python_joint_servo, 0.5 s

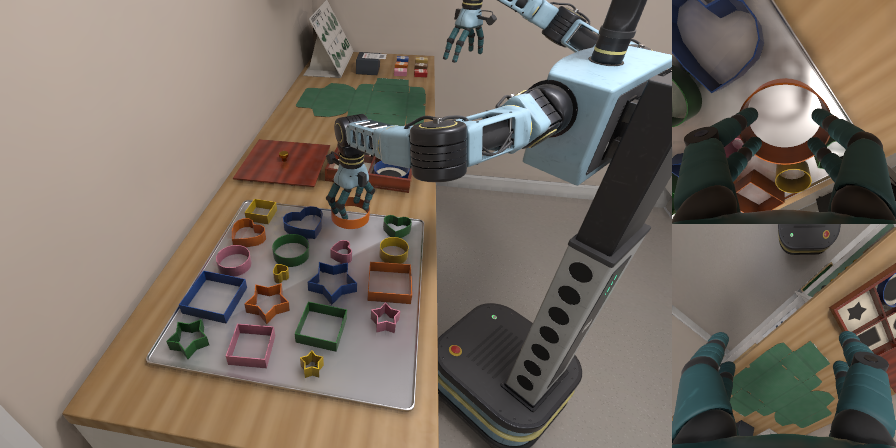R joints 96 30 -68 73 -93 115 134, 540 -180 1161, 0 0 -100, 0 100 0, 112, tips 19 -66 131, 19 66 131, -19 66 131, -19 -66 131. L joints 34 98 -50 113 -90 73 -73, 365 453 931, 0 0 -100, 0 -100 0, 55, tips 18 36 131, 19 -35 131, -19 -34 131, -19 36 131. Torso joints 730. Base. Camera -300 1040 1589, 61 -49 -63, -63 -77 0
right.servo_j([1.670, 0.520, -1.183, 1.274, -1.618, 2.013, 2.332])
right.gripper.move(0.112)
right.move_thumb(0.019, -0.066, 0.131)
right.move_index(0.019, 0.066, 0.131)
right.move_middle(-0.019, 0.066, 0.131)
right.move_ring(-0.019, -0.066, 0.131)
left.servo_j([0.593, 1.708, -0.873, 1.964, -1.572, 1.270, -1.268])
left.gripper.move(0.055)
left.move_thumb(0.018, 0.036, 0.131)
left.move_index(0.019, -0.035, 0.131)
left.move_middle(-0.019, -0.034, 0.131)
left.move_ring(-0.019, 0.036, 0.131)
torso.move(0.730)
base.move(0.000, 0.000, 0.000)

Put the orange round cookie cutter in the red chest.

left.servo_j([0.647, 1.458, -0.779, 2.015, -1.708, 1.491, -1.045])
left.gripper.move(0.112)
left.move_thumb(0.019, 0.069, 0.125)
left.move_index(0.019, -0.080, 0.119)
left.move_middle(-0.019, -0.081, 0.119)
left.move_ring(-0.019, 0.080, 0.120)
